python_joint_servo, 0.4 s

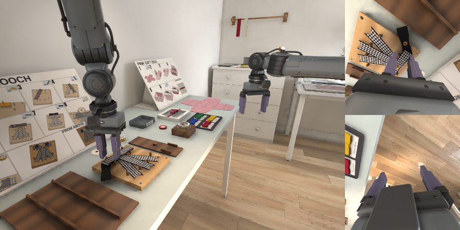R joints 15 -9 -31 78 6 -95 27, 463 12 74, 0 0 -100, 0 -100 0, 94. L joints 16 88 -66 91 -40 -3 75, 244 597 53, 0 0 -100, 28 96 0, 31. Torso joints 611. Base. Camera -258 500 344, 93 -16 -34, -17 -98 -1
right.servo_j([0.269, -0.158, -0.548, 1.354, 0.097, -1.665, 0.472])
right.gripper.move(0.094)
left.servo_j([0.272, 1.537, -1.149, 1.591, -0.695, -0.050, 1.310])
left.gripper.move(0.031)
torso.move(0.611)
base.move(0.000, 0.000, 0.000)

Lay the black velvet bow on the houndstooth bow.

left.servo_j([0.228, 1.573, -1.177, 1.607, -0.624, -0.031, 1.573])
